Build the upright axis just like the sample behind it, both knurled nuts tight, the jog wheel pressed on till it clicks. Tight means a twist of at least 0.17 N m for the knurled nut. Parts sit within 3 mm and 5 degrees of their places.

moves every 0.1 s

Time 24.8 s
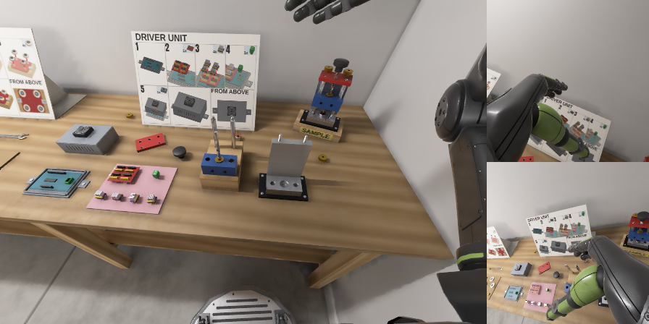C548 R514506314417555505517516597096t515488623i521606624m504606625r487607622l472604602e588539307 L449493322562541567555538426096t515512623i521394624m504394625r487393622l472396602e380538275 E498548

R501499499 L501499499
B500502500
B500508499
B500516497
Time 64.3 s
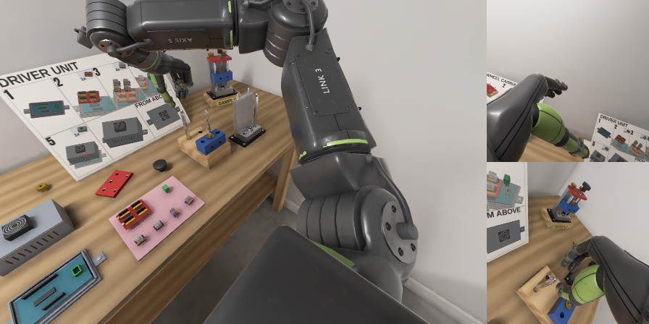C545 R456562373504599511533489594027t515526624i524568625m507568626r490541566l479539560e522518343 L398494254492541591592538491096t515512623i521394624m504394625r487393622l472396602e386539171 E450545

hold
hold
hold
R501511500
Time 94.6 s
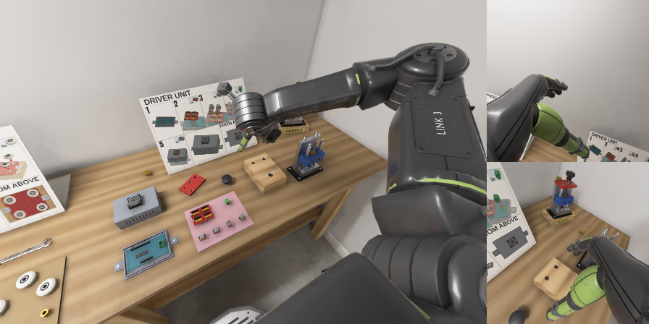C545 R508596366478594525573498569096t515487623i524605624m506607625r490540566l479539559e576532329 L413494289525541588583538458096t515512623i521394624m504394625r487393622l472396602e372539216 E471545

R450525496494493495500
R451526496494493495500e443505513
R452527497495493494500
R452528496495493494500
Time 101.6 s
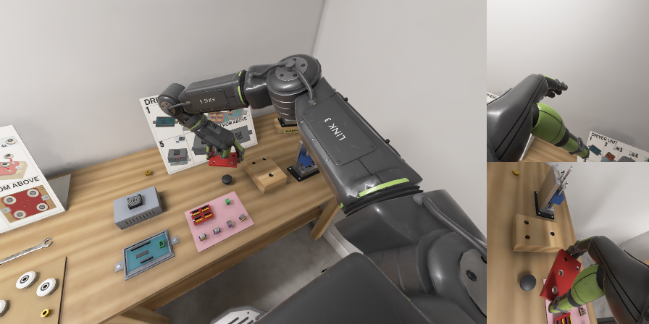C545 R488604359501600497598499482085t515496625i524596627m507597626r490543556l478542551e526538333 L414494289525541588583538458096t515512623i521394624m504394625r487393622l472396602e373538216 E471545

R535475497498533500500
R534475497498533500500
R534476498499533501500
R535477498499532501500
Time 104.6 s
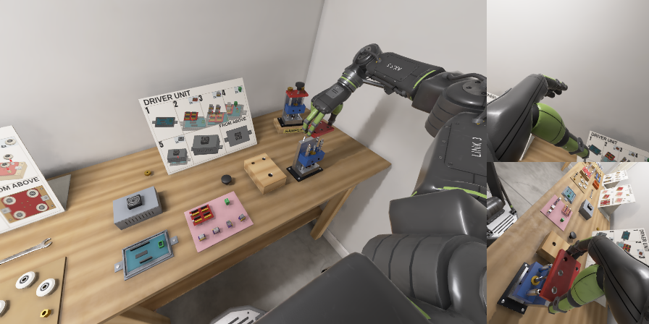C545 R566593381493599509411498455085t515496625i524595626m507596626r490543556l478542551e597542318 L413494289525541588583538458096t515512623i521394624m504394625r487393622l472396602e372539216 E471545

R498497497
hold
R499498498
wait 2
R499500499502500502500
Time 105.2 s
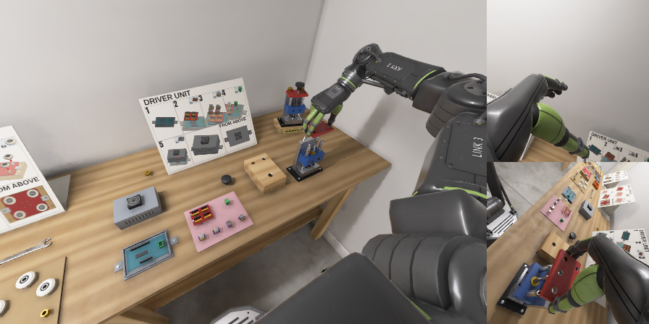C545 R565593381493599509411498455085t515496625i524595626m507596626r490543556l478542551e597542318 L413494289525541588583538458096t515512623i521394624m504394625r487393622l472396602e372539216 E471545

R499502499503500503500
R499502499
hold
hold
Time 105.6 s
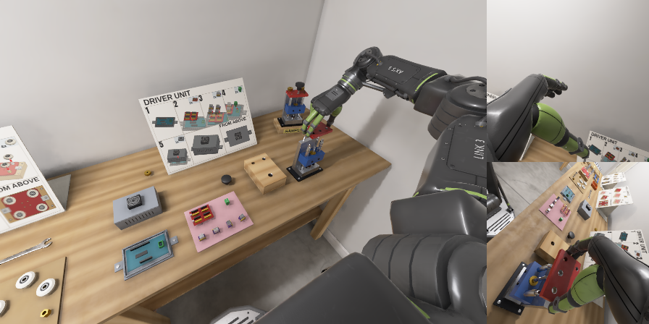C545 R565594381491599511411497455085t515496625i524595626m507596626r490543556l478542551e598543318 L413494289525541588583538458096t515512623i521394624m504394625r487393622l472396602e372539216 E471545

hold
R500499499
R500500499500499500500t500523502i499484501
R499501499
R499501499
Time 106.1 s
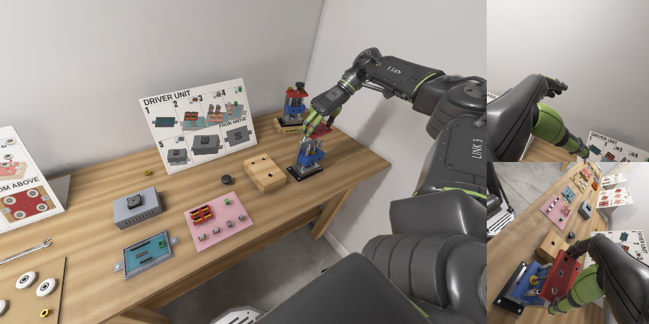C545 R565595381490599511411497454085t515495625i524595626m507595626r490543556l478542551e598544318 L413494289525541588583538458096t515512623i521394624m504394625r487393622l472396602e372539216 E471545

R500502499
R500502498
R499501498
R499501498
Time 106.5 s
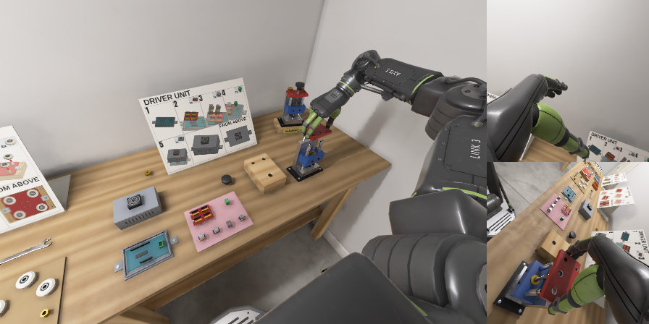C545 R565596381490599511411497454085t515495625i524594626m507595626r490543556l478542551e597544318 L413494289525541588583538458096t515512623i521394624m504394625r487393622l472396602e372539216 E471545

hold
hold
hold
R500502499
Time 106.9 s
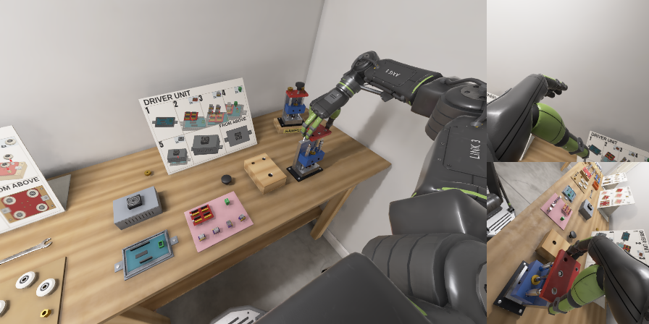C545 R565597381490599511411497454085t515495625i524594626m507595626r490543556l478542551e598544318 L413494289525541588583538458096t515512623i521394624m504394625r487393622l472396602e372539216 E471545

R500506499
R499508498
R499508498
R500506498
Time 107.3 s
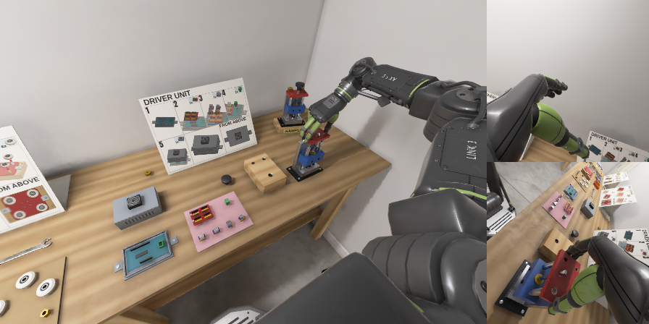C545 R565601381490599511411497454085t515495625i524594626m507595626r490543556l478542551e597545318 L413494289525541588583538458096t515512623i521394624m504394625r487393622l472396602e372539216 E471545

R500504499
R500503499
R500504499t501525503m499491500
hold
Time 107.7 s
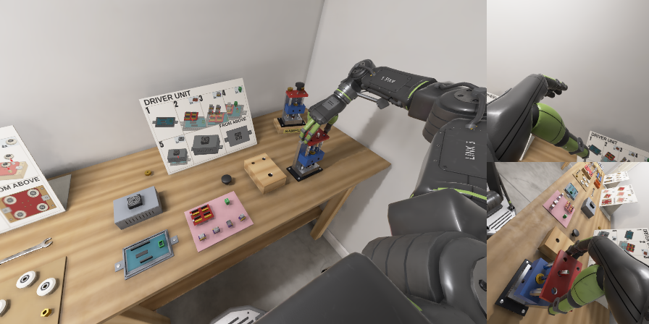C545 R565602382490599512411497454086t515494625i524594626m506595626r490543556l478542551e598546319 L413494289525541588583538458096t515512623i521394624m504394625r487393622l472396602e372539216 E471545

R500503499500500500500
hold
hold
R500500499
R500498499
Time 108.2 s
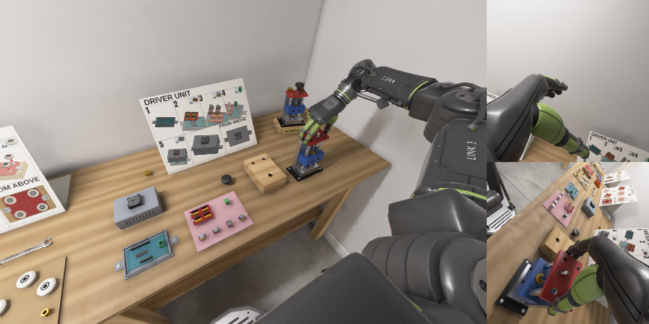C545 R565602382491599512411497454086t515494625i524594626m506595626r490543556l478542551e598546319 L413494289525541588583538458096t515512623i521394624m504394625r487393622l472396602e372539216 E471545

R500498499497500499500
R499497499495500498500
R499496499495501497500
R499496499495501497500
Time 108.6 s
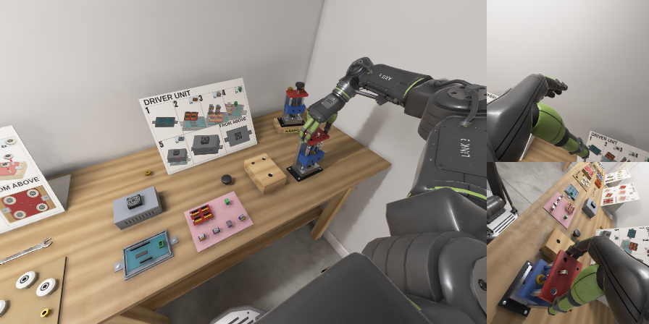C545 R565601381494600507411497455085t515494625i524594626m506595626r490543556l478542551e595545320 L413494289525541588583538458096t515512623i521394624m504394625r487393622l472396602e372539216 E471545

R499496498494500497500
R499496498495500497500
hold
R500498498499500499500
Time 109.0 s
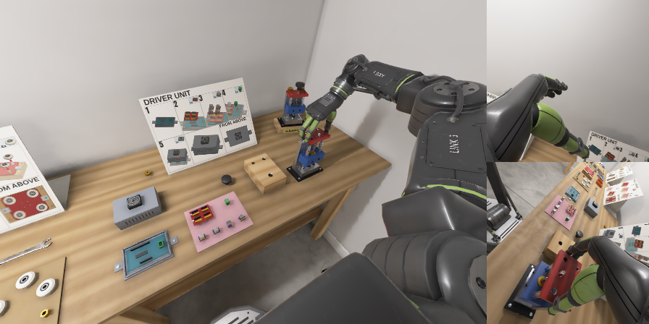C545 R565600381497600500411498455085t515494625i524594626m506595626r490543556l478542551e592545323 L414494289525541588583538458096t515512623i521394624m504394625r487393622l472396602e372539216 E471545

R500498498
hold
hold
R500498498503500501500
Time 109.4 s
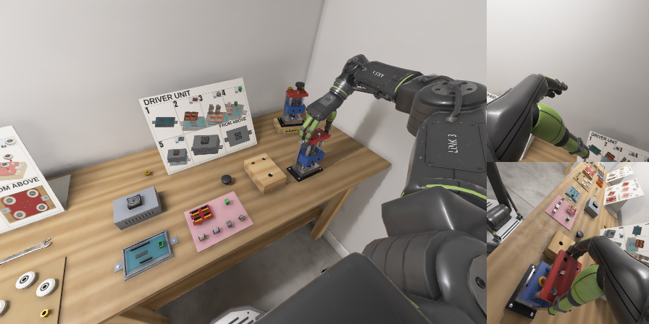C545 R565601381498600500411498455085t515494625i524594626m506595626r490543556l478542551e591545323 L414494289525541588583538458096t515512623i521394624m504394625r487393622l472396602e372539216 E471545

R500499498506500503500
R501500498
R500500498502500501500
R499501498
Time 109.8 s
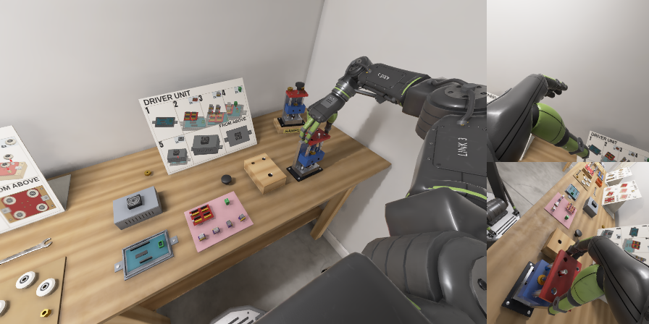C545 R565601381495600505411498455085t515494625i524594626m506595626r490543556l478542551e595545321 L414494289525541588583538458096t515512623i521394624m504394625r487393622l472396602e372539216 E471545

R499501498
R499501499
R500501499
R500500498
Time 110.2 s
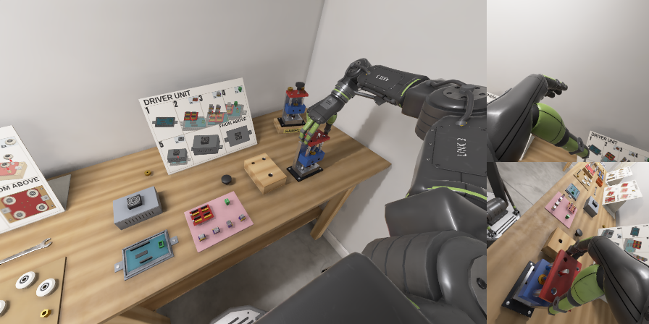C545 R565603381495600505411498455085t515494625i524594626m506595626r490543556l478542551e595545321 L413494289525541588583538458096t515512623i521394624m504394625r487393622l472396602e372539216 E471545

hold
hold
hold
R499501499
R499504499
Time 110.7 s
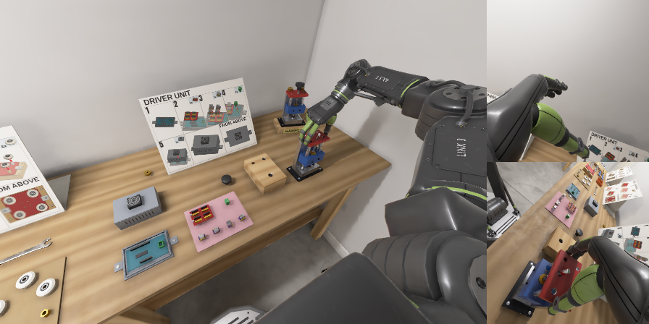C545 R565603381495600505411498455085t515494625i524594626m506595626r490543556l478542551e595546321 L413494289525541588583538458096t515512623i521394624m504394625r487393622l472396602e372539216 E471545

R499505498
R500504498
R500504498
R500504499
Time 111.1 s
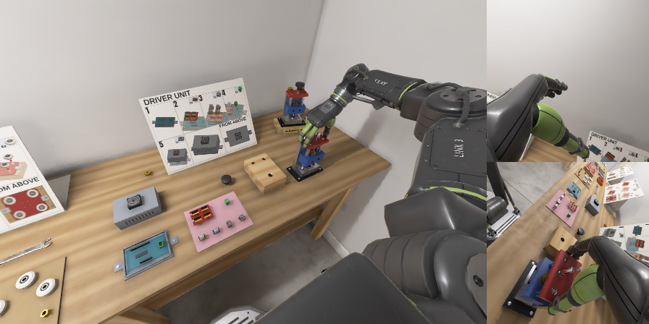C545 R565606381495600505411498455086t515494625i524594626m506595626r490543556l478542551e595547321 L413494289525541588583538458096t515512623i521394624m504394625r487393622l472396602e372539216 E471545

R499503499
hold
hold
hold
R500501498t500512502i499493501m500495500
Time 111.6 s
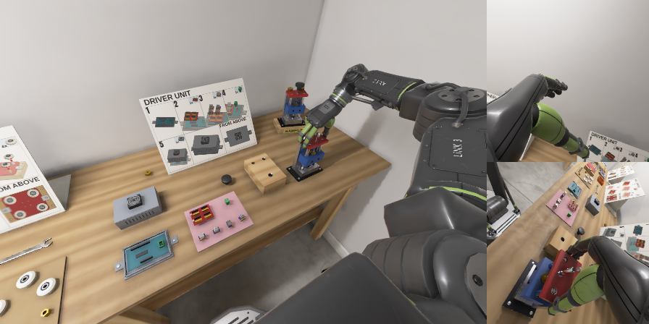C545 R565606382495600506411498455086t515494625i524594626m506595626r490543556l478542551e594547321 L413494289525541588583538458096t515512623i521394624m504394625r487393622l472396602e372539216 E471545

R500499498t499500500i500499500m500499500
Rt500498499i500502500m500502500
Rt500497499i500502500m500505500
Ri500505500m500511500r500499502l500499501
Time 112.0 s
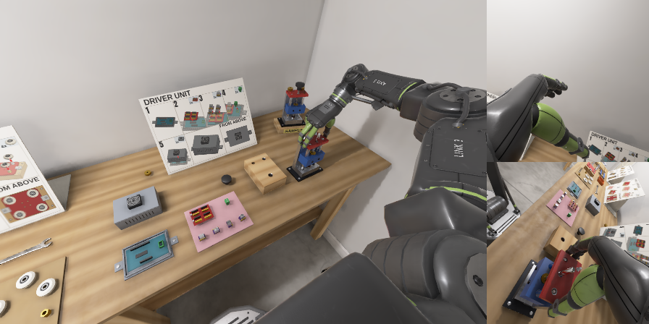C545 R565606381495600505411498455091t514491624i524596626m506597626r490543556l478542551e595547321 L413494289525541588583538458096t515512623i521394624m504394625r487393622l472396602e372539216 E471545

R500497499t501497499i500508498r500497503l501497503
R500492499i500507498m500505499r500499505l501498505
R500486498m500501499r500499503
R500478498r500500502l500500502
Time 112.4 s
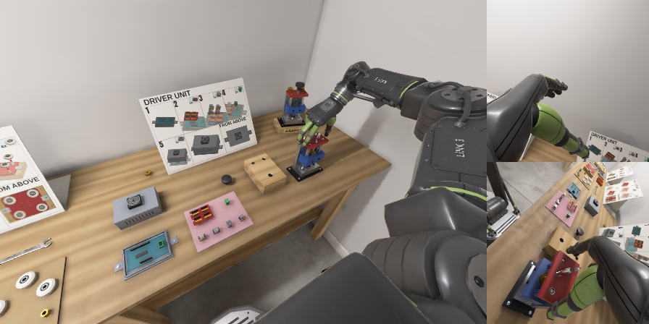C545 R565604381495600505411498455096t515488623i523601626m506606626r490541561l479539555e595546321 L414494289525541588583538458096t515512623i521394624m504394625r487393622l472396602e372539216 E471545

R499472498i500505499r500500503l500500502
R499470498r500501504
R499472498l500500502
R500482499r500500502l500500502
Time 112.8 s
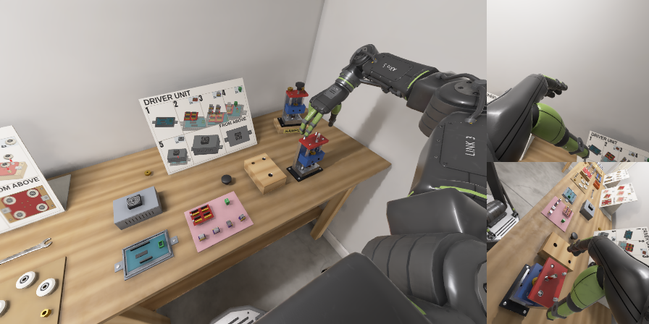C545 R565592381495600505411498455096t515488623i524605624m506606625r490542564l478539557e595543320 L414494289525541588583538458096t515512623i521394624m504394625r487393622l472396602e372539216 E471545

R500492499
Rr500499501l501500502
hold
Rr500499501
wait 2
B500500501
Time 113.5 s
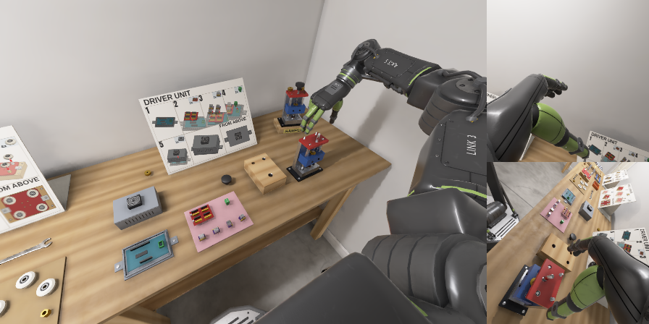C545 R565591381495600505411498455096t515488623i524606624m506606625r490540566l479539560e595542320 L413494289525541588583538458096t515512623i521394624m504394625r487393622l472396602e372539216 E471545

B500500510
B500500525
B500500541
B500500553
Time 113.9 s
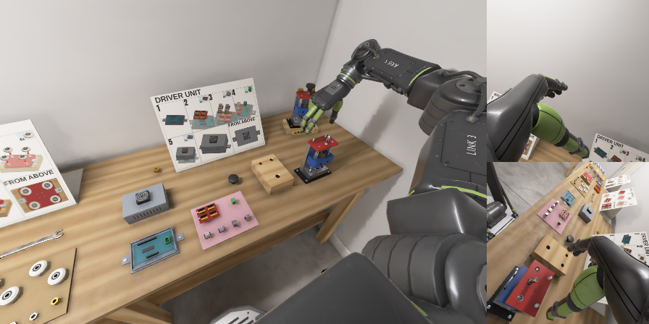C545 R565591381495600505411498455096t515488623i524606624m506606625r490540566l479539560e594542320 L413494289525541588583538458096t515512623i521394624m504394625r487393622l472396602e371539216 E471545

B500500563
B500500569
B500500569
B500500566
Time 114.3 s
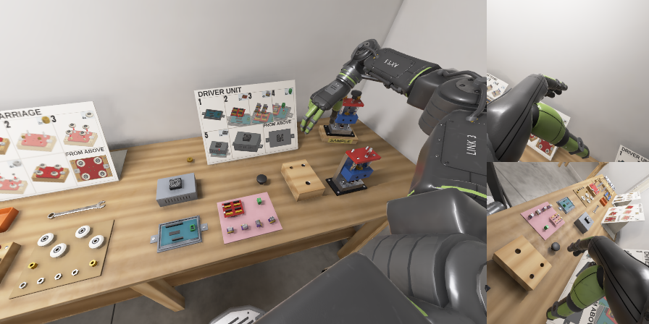C545 R565591381495600505411498455096t515488623i524606624m506606625r490540566l479539560e595542320 L413494289525541588583538458096t515512623i521394624m504394625r487393622l472396602e372539216 E471545

B500501558
R500499498 B500501546
B500500531
B500500515
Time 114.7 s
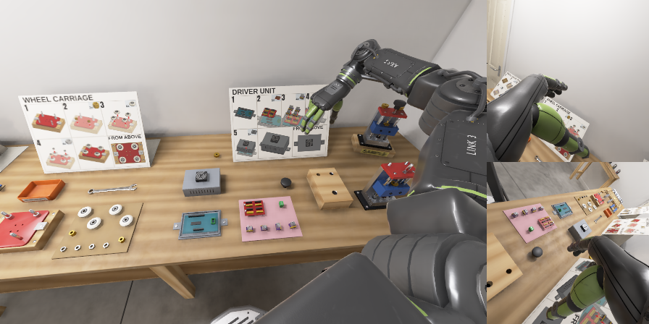C545 R565591381495600505411498455096t515488623i524606624m506606625r490540566l479539560e595542320 L414494289525541588583538458096t515512623i521394624m504394625r487393622l472396602e372539216 E471545

hold
hold
hold
hold
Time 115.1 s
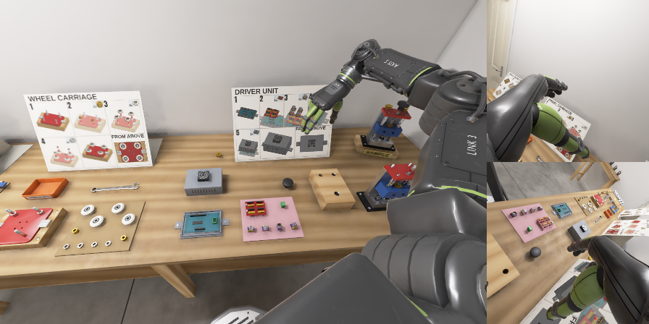C545 R565591381495600505411498455096t515488623i524606624m506606625r490540566l479539560e595542320 L414494289525541588583538458096t515512623i521394624m504394625r487393622l472396602e372539216 E471545

hold
hold
hold
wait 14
R495498489500487500500t500506501i500496501m500496500
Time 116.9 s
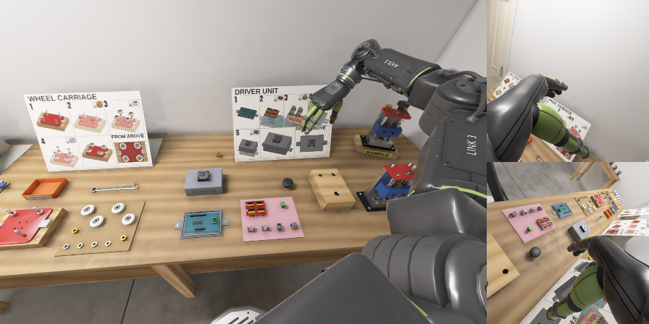C545 R565591381495600505412498453096t515488623i524606624m506606625r490540566l479539560e595542320 L413494289525541588583538458096t515512623i521394624m504394625r487393622l472396602e372539216 E471545

R491498480499473500500t500517501i500484501m500488500
R489499477499467500500t500517501m500488500
R488499478499467500500t500514500i500488500m500488500
R487498481498467500500t500513500i500488500m500488500
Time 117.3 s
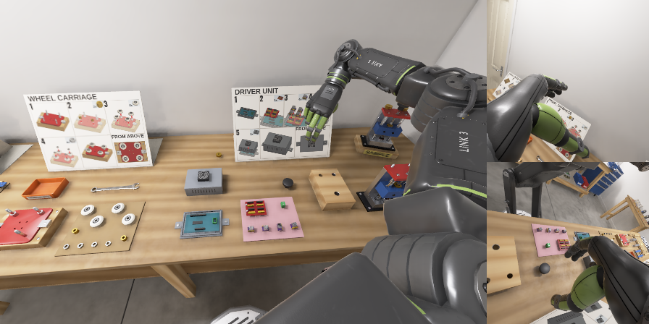C545 R560591372493600501443497418067t515507624i523588625m506591625r490540566l479539560e592542322 L413494289525541588583538458096t515512623i521394624m504394625r487393622l472396602e372539216 E471545

R486498484498468500500t500509500i500489500m500488500
R483499489499468500500i500495500m500489500e477489513
R481499494499468499500i500497500m500495500e469480513
R478498498499467499500t500502500m500499500e460475513
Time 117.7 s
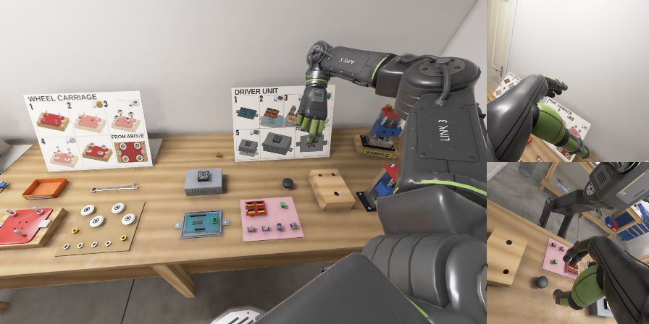C545 R553591368494600496488496401050t515515624i523580625m506579625r490540566l479539560e583537327 L414494289525541588583538458096t515512623i521394624m504394625r487393622l472396602e372539216 E471545

R475498501499467499500t500512499i500493500m500496499r500500498l500500498e454476513
R475497504499467499500t500504500i500498500m500497500r500500499l500500499e453481511
R475497504500468499500t500497500i500501500m500499500r499500500e458486508
R475499504500468499500r500500501l500500501e463491505
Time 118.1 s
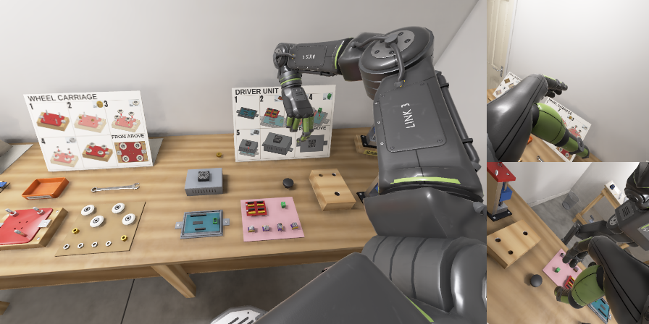C545 R543590370498600494536495407045t515518624i523577625m506577625r490540565l479539559e565528331 L414494289525541588583538458096t515512623i521394624m504394625r487393622l472396602e372539216 E471545

R476499503500468499500r500500501e467494504
R476499503500467499500e471496503
R476499503500467499500e478499502
R476499503500467499500
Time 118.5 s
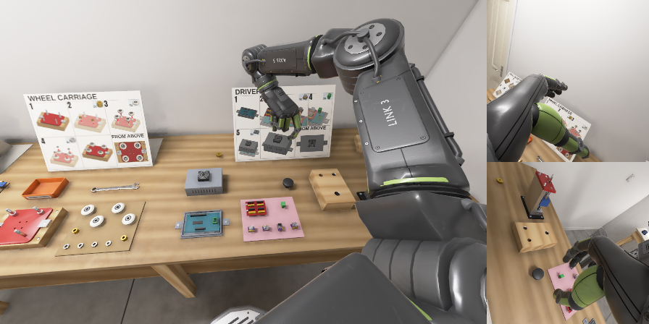C545 R532590372503600493576493435048t515515624i523578625m506578625r490540566l479539560e553526332 L414494289525541588583538458096t515512623i521394624m504394625r487393622l472396602e372539216 E471545

R476500504500468499500
R476499504500468499500
R476499503500468499500
R477499503501468499500
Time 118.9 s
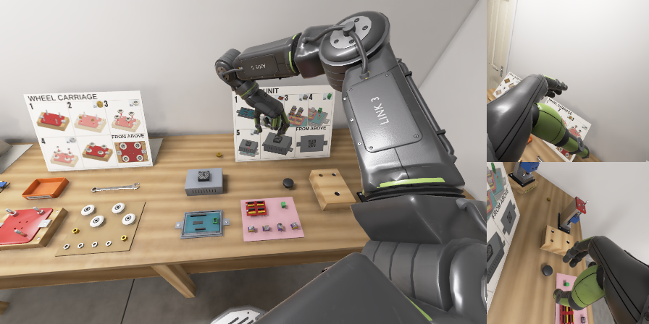C545 R522591374508600496597492478048t515515624i523578625m506578625r490540566l479539560e546524332 L414494289525541588583538458096t515512623i521394624m504394625r487393622l472396602e372539216 E471545

R477499503501468499500
R477498503501468499500
R477499504501468499500
R477499504501468500500
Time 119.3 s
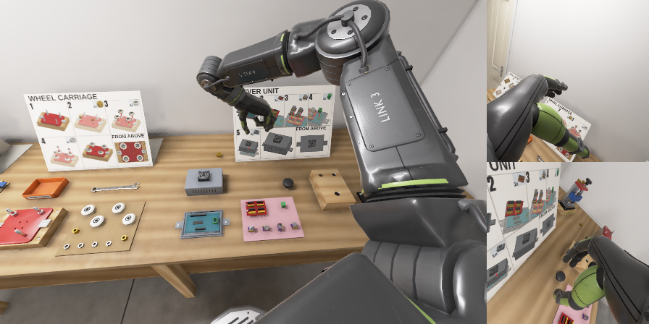C545 R512591377510600501596490526048t515515624i523578625m506578625r490540566l479539560e543521330 L414494289525541588583538458096t515512623i521394624m504394625r487393622l472396602e372539216 E471545

R477499503501468500500e503498499
R477499503501468500500e506501501
R477500503501467500500e511506503
R477499504501468500500e510506503
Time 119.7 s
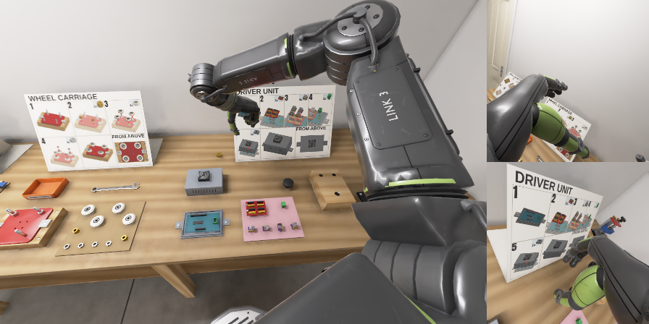C545 R501591379508599507573489568048t515515624i523578625m506578625r490540566l479539560e546520330 L414494289525541588583538458096t515512623i521394624m504394625r487393622l472396602e373539216 E471545

R475500505501468500500e509508504
R469499506501468500500e505509504
R465502507501470500500e497510504
R462511512501480500500
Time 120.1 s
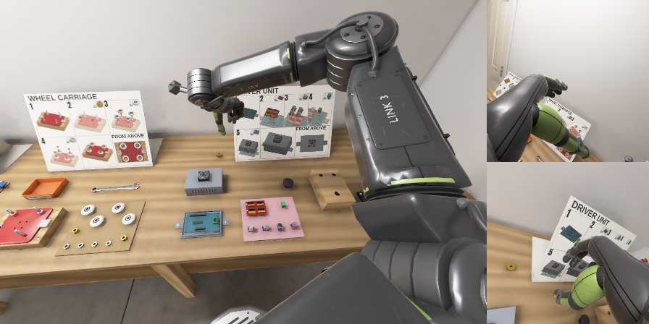C545 R487591382505599511536488593048t515515624i523578625m506578625r490540566l479539560e547524332 L414494289525541588583538458096t515512623i521394624m504394625r487393622l472396602e372539216 E471545

R462523517501491501500
R470537520
R480546522
R488551523
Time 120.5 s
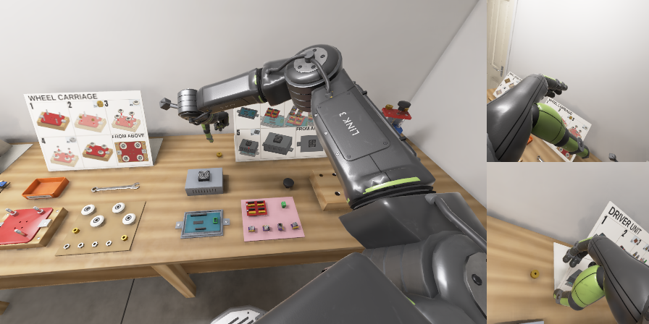C545 R475608392504599511532488594048t515515624i523578625m506578625r490540566l479539560e534535334 L414494289525541588583538458096t515512623i521394624m504394625r487393622l472396602e373539216 E471545

R491551522
R492552522
R492548521
R496531513
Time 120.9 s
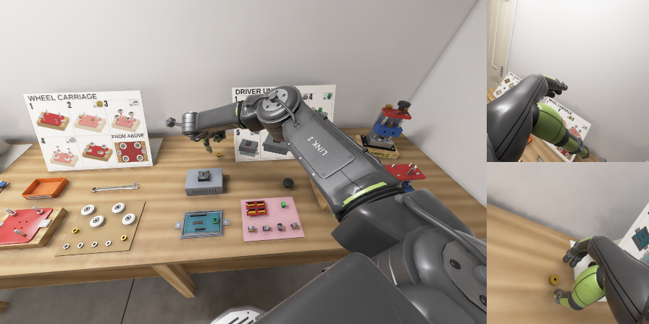C545 R471629401504599511532488594048t515515624i523578625m506578625r490540566l479539560e523552334 L414494289525541588583538458096t515512623i521394624m504394625r487393622l472396602e373538216 E471545

R500511504
hold
hold
hold
